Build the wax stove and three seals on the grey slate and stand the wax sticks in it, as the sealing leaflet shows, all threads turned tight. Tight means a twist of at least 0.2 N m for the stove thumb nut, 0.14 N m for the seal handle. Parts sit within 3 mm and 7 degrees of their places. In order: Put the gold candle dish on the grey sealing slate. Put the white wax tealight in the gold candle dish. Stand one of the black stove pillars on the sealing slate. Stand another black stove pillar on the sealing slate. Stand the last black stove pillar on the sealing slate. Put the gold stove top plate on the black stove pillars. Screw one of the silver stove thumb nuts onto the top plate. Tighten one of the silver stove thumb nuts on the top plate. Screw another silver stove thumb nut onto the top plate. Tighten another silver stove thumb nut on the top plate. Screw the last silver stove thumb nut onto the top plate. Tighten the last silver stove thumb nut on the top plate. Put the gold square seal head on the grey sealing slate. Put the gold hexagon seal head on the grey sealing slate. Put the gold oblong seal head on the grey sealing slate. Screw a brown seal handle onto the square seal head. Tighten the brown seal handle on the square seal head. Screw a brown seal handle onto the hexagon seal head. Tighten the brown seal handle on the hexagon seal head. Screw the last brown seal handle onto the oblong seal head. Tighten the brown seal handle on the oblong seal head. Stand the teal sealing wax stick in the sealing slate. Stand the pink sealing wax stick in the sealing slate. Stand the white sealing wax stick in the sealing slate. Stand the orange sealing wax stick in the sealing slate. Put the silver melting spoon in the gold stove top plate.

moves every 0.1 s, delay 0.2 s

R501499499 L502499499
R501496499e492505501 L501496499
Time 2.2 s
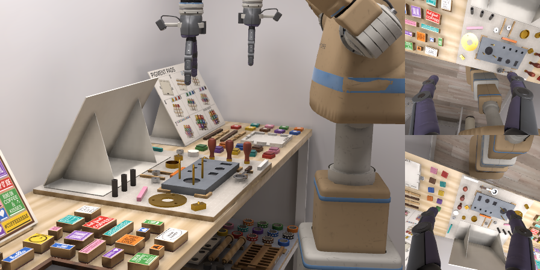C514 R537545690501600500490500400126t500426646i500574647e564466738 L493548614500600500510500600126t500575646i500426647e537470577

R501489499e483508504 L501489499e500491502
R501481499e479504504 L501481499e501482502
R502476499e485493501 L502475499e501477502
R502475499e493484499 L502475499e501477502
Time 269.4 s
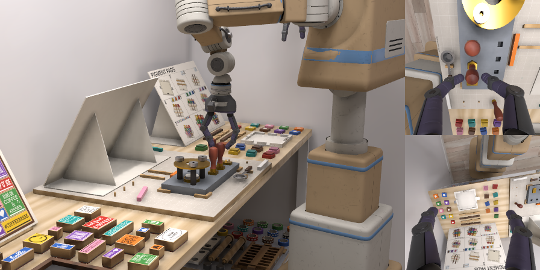C514 R580534766501600500444500417126t500426646i500574647e622461799 L514605667500600501400500502032t500525646i500476647e496511624

L502498500500437500500
L502499500500438500500
L501499500500437500500e500503499
L501499500500438500500
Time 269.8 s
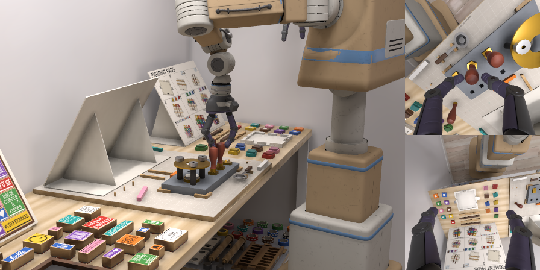C514 R580534766501600500444500417126t500426646i500574647e622461799 L514605667500600500435500424032t500525646i500476647e496512624

L501499500500438500500
L501499500500438500500e499496501
L501499499500437500500
L501499500500438500500e500498502
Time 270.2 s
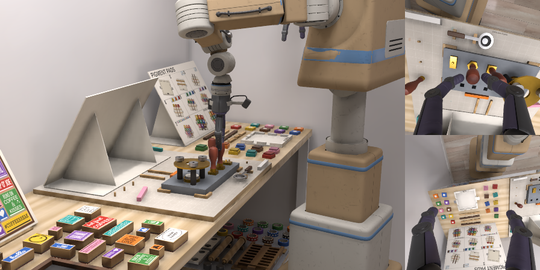C514 R580534766501600500444500417126t500426646i500574647e622461799 L514605667500600500519500402032t500525646i500476647e496512624

L502500499500443500500
L501499500501464500500
L501499500500485500500
hold
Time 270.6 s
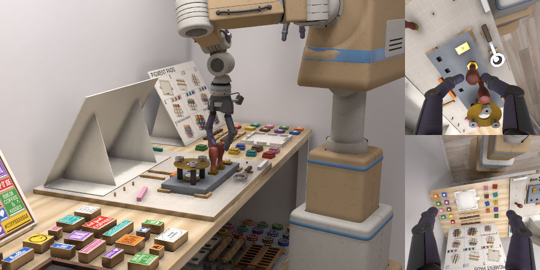C514 R580534766501600500444500417126t500426646i500574647e622461799 L514606667500600500581500441032t500525646i500476647e496513623

hold
Lt500495500i500505500
hold
Lt500495500i500505500
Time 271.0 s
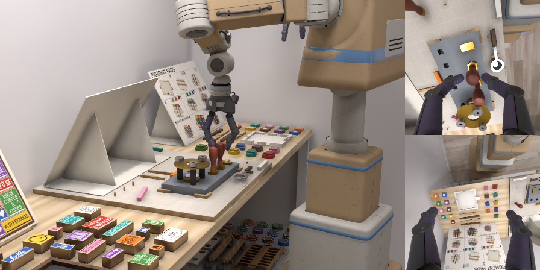C514 R580534766501600500444500417126t500426646i500574647e622461799 L514606667500600500582499443030t500524646i500477647e496513624

Li500505500
Lt500496499i500506498
Lt500491497i500513495
Lt500486494i500520491
Lt500485494i500520491
L501498499501504501500t500485494i500521492
